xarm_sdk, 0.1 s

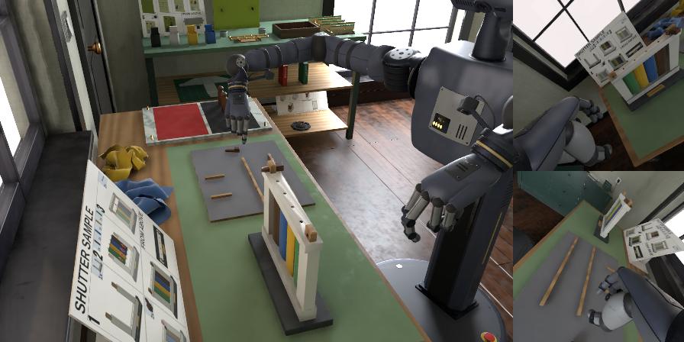R 454 -478 99, 0 1 -100, 48 88 1, 17, tips 15 25 125, 15 69 125, 7 44 74, -10 40 66, -21 39 60. L 521 262 273, 0 0 -100, -96 27 0, 50, tips 15 -14 124, 24 -79 126, 7 -79 125, -10 -40 65, -21 -39 59. Base. Camera 1043 583 718, -44 -73 -52, -86 52 0
right.set_servo_cartesian([453.9, -477.6, 99.3, 179.7, -0.2, 151.4])
right.set_gripper_position(150)
right.move_thumb(15.1, 24.7, 124.5)
right.move_index(15.1, 69.3, 125.5)
right.move_middle(6.6, 43.9, 73.9)
right.move_ring(-9.8, 39.8, 66.5)
right.move_little(-21.5, 38.7, 59.7)
left.set_servo_cartesian([520.8, 262.5, 272.9, -179.9, -0.3, -105.7])
left.set_gripper_position(446)
left.move_thumb(15.2, -13.9, 124.4)
left.move_index(23.8, -79.2, 125.6)
left.move_middle(6.6, -79.2, 125.4)
left.move_ring(-9.5, -39.9, 65.5)
left.move_little(-21.4, -38.9, 59.5)
base.move(0.0, 0.0, 0.0)

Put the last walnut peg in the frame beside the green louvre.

right.set_servo_cartesian([446.2, -523.6, 76.5, 179.9, -0.3, 150.2])
right.set_gripper_position(152)
right.move_thumb(15.2, 25.4, 124.0)
right.move_index(14.7, 68.6, 125.5)
right.move_middle(6.5, 44.1, 73.6)
right.move_ring(-9.9, 39.8, 66.4)
right.move_little(-21.3, 38.6, 59.7)
left.set_servo_cartesian([520.9, 262.5, 272.8, -179.9, -0.2, -105.7])
left.set_gripper_position(447)
left.move_thumb(15.3, -13.6, 124.4)
left.move_index(23.8, -79.1, 125.6)
left.move_middle(6.5, -79.0, 125.3)
left.move_ring(-9.5, -39.5, 64.9)
left.move_little(-20.7, -38.9, 58.6)
